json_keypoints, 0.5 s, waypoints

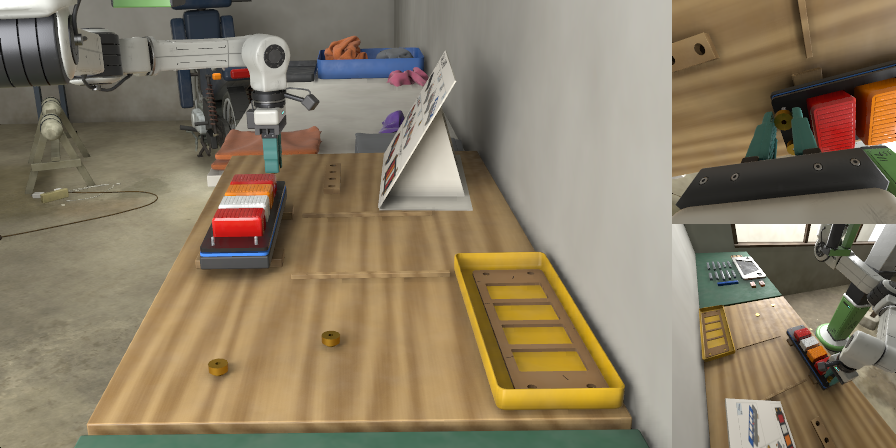R 489 551 95, 1 0 -100, 11 -99 0, 24. Base. Camera 937 -939 533, -20 92 -35, 98 20 -3
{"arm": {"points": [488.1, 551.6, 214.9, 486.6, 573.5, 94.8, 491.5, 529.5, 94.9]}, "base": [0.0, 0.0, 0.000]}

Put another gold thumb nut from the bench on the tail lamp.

{"arm": {"points": [488.3, 552.1, 200.0, 488.0, 561.9, 80.0, 490.4, 542.0, 80.1]}, "base": [0.1, -0.1, 0.000]}
